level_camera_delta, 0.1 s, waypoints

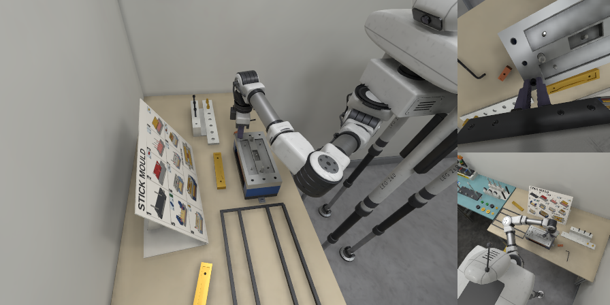R 76 595 643, 0 100 0, -3 0 -100, 12. Base. Camera 1564, 4 74 67, 100 -5 0

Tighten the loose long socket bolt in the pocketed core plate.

R500499501500577501488 B500500500
